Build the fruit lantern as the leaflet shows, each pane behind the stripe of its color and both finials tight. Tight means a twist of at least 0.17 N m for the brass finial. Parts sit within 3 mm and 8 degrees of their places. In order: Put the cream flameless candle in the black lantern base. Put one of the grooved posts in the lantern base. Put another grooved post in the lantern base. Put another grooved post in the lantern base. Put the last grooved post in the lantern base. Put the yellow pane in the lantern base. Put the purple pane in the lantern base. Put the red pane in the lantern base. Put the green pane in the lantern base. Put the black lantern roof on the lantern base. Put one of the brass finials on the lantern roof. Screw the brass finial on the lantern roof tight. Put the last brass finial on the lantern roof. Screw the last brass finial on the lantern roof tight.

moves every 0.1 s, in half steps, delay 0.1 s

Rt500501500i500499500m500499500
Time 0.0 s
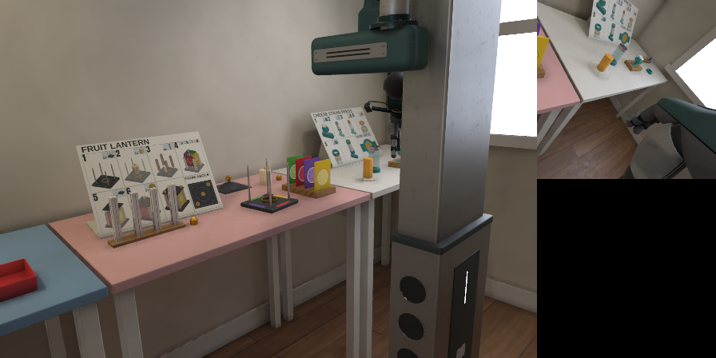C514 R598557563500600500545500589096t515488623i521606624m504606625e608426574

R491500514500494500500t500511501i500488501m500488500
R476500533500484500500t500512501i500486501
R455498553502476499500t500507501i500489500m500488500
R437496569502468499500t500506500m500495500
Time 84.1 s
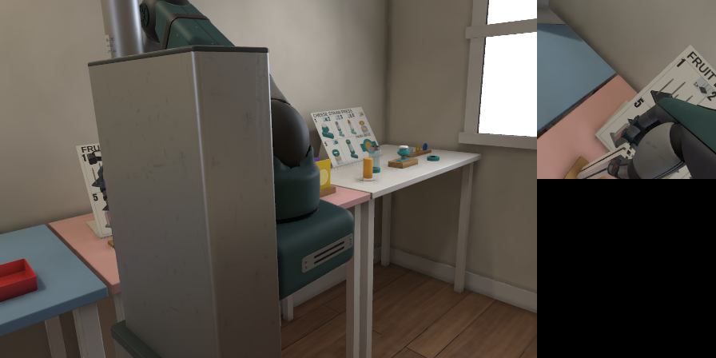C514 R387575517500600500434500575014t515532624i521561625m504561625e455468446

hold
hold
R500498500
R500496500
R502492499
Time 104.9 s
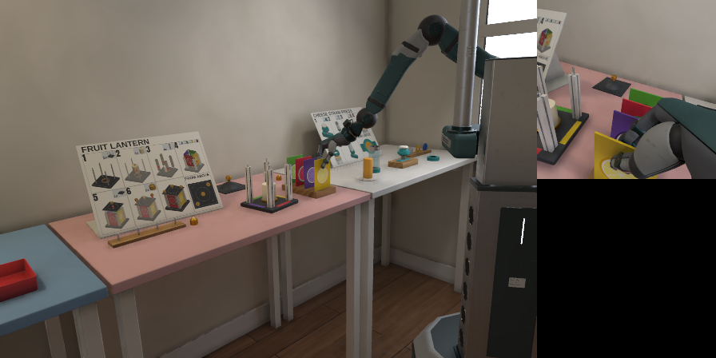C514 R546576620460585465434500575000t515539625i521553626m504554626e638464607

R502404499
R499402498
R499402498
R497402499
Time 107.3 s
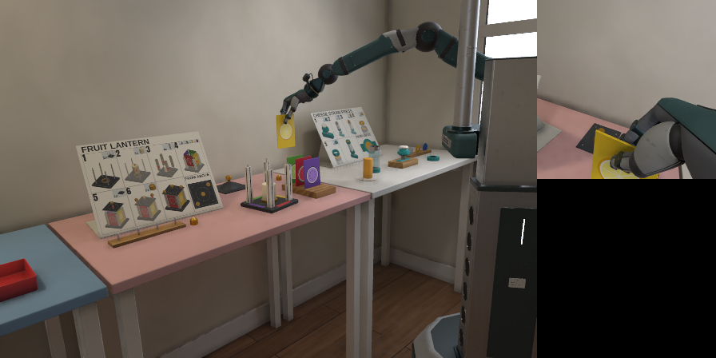C514 R513537640457585468438498578000t516539625i521553626m504552626e636469612

B484500489
B480500487
B476500485
B472500482
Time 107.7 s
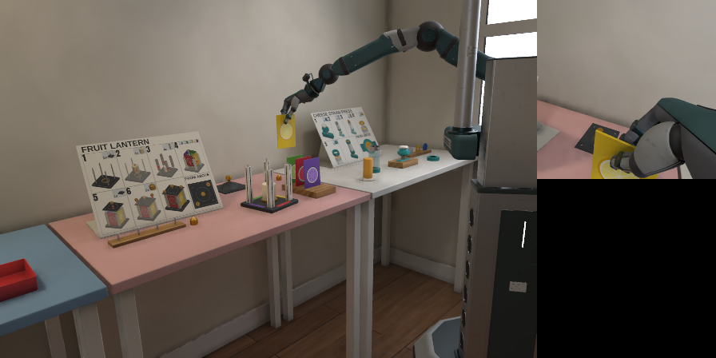C514 R513537639456585470441498581000t516539625i521553626m504552626e635469605

B468501478
R501500502 B465501476
B461501475
B458501473
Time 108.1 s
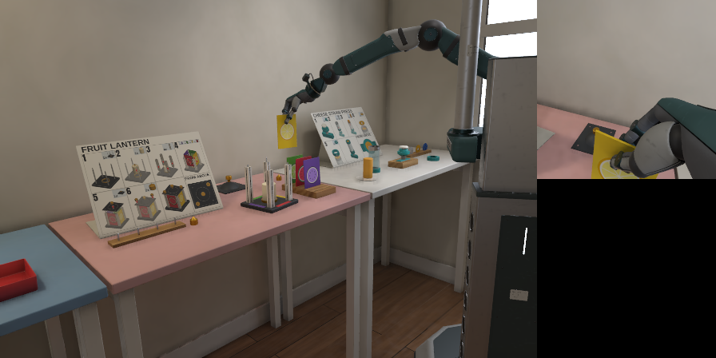C514 R514537638454585473446498584000t516539625i521553626m504552626e634469599

B454501470
B451501468
B448502466
B445502463
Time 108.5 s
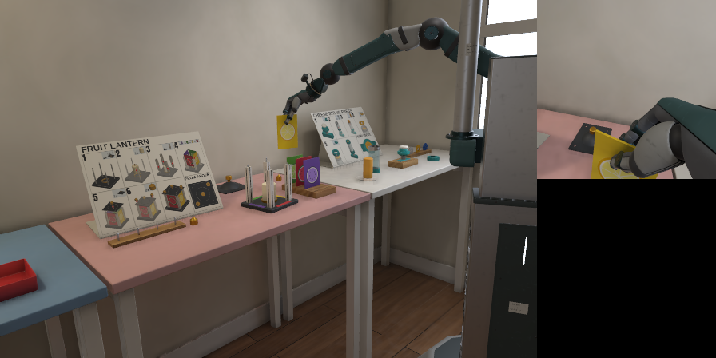C514 R514537635452585477454498589000t516539625i521553626m504552626e630469586

B442502462
B440502461
B437502459
B434503457
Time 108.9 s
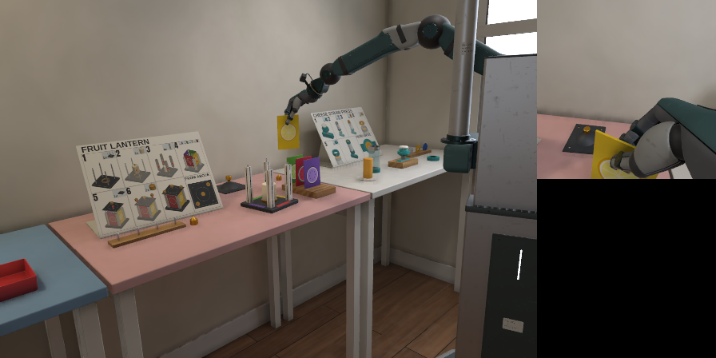C514 R515537632450585483464498593000t516539625i521553626m504552626e625469570

Rt502509497 B432503455
B431503455
B429503455
B427503453
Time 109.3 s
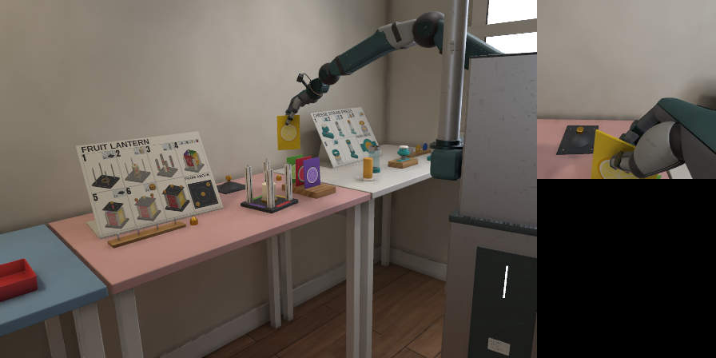C514 R515537628448585490477498597000t516539625i521553626m504552626e616469552

B426504452
B425504451
R504500503 B424504451
R500500500500500500500 B424504451
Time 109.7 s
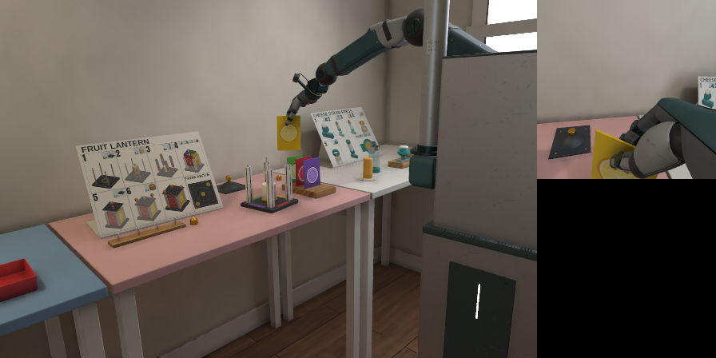C514 R515537624447585497492498600000t516539625i521553626m504552626e603469534

B424504451
B423504451
B423504451
B423504451
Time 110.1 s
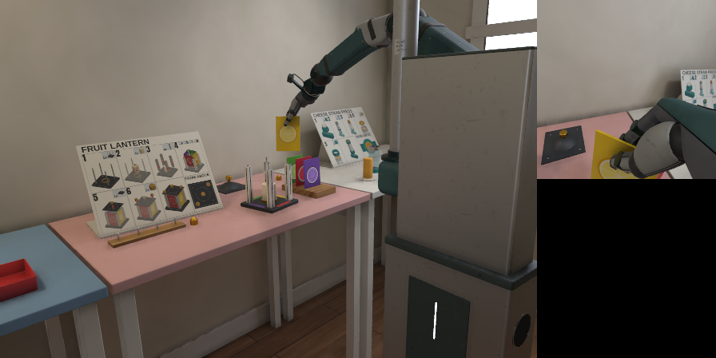C514 R514537620447585507509498600000t516539625i521553626m504552626e583469514

B423504451
B424504451
B425504452
B426504453
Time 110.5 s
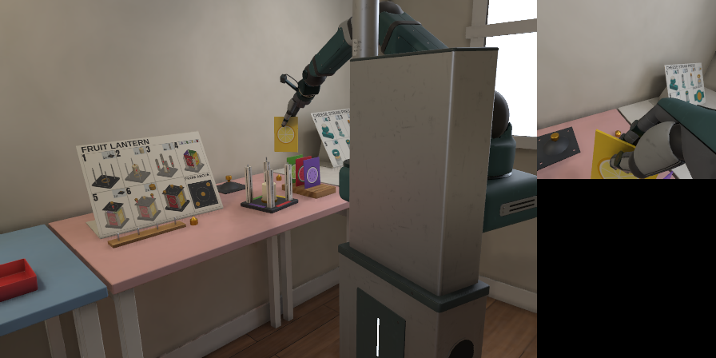C514 R512537616449585513522498598000t516539625i521553626m504552626e569469504

B427503454
B429503455
B431503455
B432503456
